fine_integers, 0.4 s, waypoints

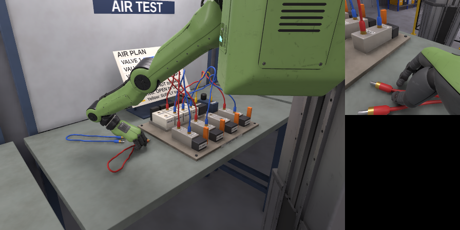R 369 -412 864, -29 -37 -88, -86 51 7, 0, tips 20 33 125, 21 61 126, 6 32 89, -10 40 107. Base. Camera 198 434 1361, 4 -92 -39, -100 -5 0
36901,-41227,86429,13502,-23128,2471,0,1974,3330,12477,2098,6132,12559,568,3193,8891,-1030,3958,10672,0,0,0

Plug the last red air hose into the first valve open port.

36847,-41264,86320,13410,-23139,2389,48,2149,3080,12540,2096,6044,12470,557,3320,9134,-967,3689,10365,4,0,-2
